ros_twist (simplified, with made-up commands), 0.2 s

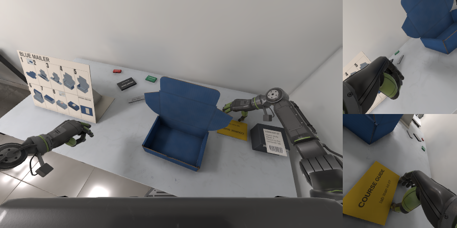R 491 -333 816, 1 -1 -100, 39 92 0, 64, tips 15 7 124, 21 87 125, 4 86 125, -12 87 121, -28 89 109. L 333 337 917, 30 -18 -94, -80 49 -34, 0, tips 21 -44 80, 17 -48 124, 6 -44 75, -10 -40 67, -22 -39 60. Base. Head 0 55. Camera 93 0 1418, 57 0 -82, 0 -100 0

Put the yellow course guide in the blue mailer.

right_twist: {linear: {x: -0.090, y: 0.033, z: 0.001}, angular: {x: 0.00, y: 0.00, z: 0.00}}
right_gripper: {position: 0.064}
right_thumb: {thumb_x: 0.000, thumb_y: 0.000, thumb_z: 0.000}
right_index: {index_x: 0.000, index_y: 0.000, index_z: 0.000}
right_middle: {middle_x: 0.000, middle_y: 0.000, middle_z: 0.000}
right_ring: {ring_x: 0.000, ring_y: 0.000, ring_z: 0.000}
right_little: {little_x: 0.000, little_y: 0.000, little_z: 0.000}
left_twist: {linear: {x: 0.000, y: 0.000, z: 0.000}, angular: {x: 0.00, y: 0.00, z: 0.00}}
left_gripper: {position: 0.000}
left_thumb: {thumb_x: 0.000, thumb_y: 0.000, thumb_z: 0.000}
left_index: {index_x: 0.000, index_y: 0.000, index_z: 0.000}
left_middle: {middle_x: 0.000, middle_y: 0.000, middle_z: 0.000}
left_ring: {ring_x: 0.000, ring_y: 0.000, ring_z: 0.000}
left_little: {little_x: 0.000, little_y: 0.000, little_z: 0.000}
cmd_vel: {linear: {x: 0.000, y: 0.000}, angular: {z: 0.00}}
head: {pan: 0.00, tilt: 0.00}
